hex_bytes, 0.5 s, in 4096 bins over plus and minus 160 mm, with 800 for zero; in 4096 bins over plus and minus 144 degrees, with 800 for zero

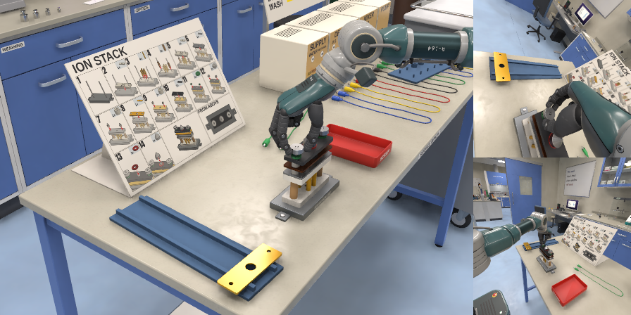R 114 489 892, -1 100 0, -99 -1 -12, 22, tips 15 27 125, 24 63 126, 6 64 126, -10 40 66, -21 39 59. Base. Camera 636, 0 50 87, 100 0 0

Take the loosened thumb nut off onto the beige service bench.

8027F98047FF7FD6CBF4F80C8B37CE7F87C77EA8017C37DD8008027DC8058067DF800800800
